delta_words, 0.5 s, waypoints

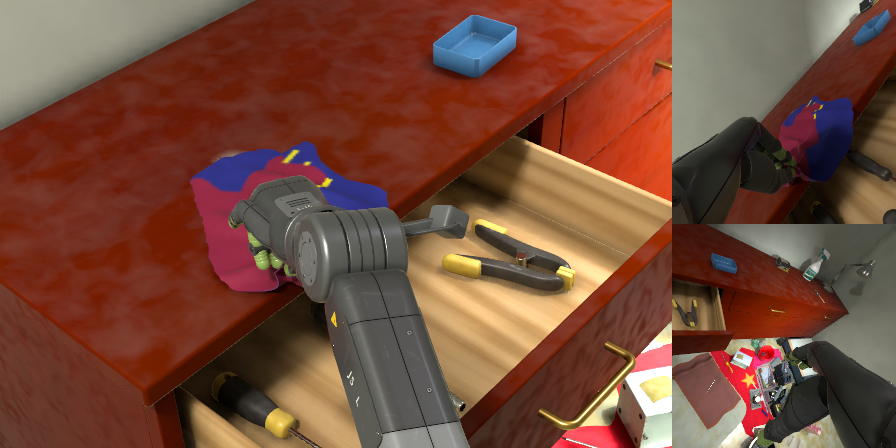R 553 470 768, 0 100 0, -4 0 100, 96, tips 15 -12 123, 21 106 124, 4 106 125, -13 107 122, -28 104 102. L -75 667 791, -21 91 35, 33 41 -85, 0, tips 14 -36 125, 22 -47 125, 3 -46 125, -12 -47 121, -28 -90 109. Camera 1466, -3 62 78, 100 5 0

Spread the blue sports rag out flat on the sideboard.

R right 0 tipaway 0 L left 15 up 9 away 76 tipnear 17 cw 1 tipright 1t502483494i498508497m501504498r500500500l500500500
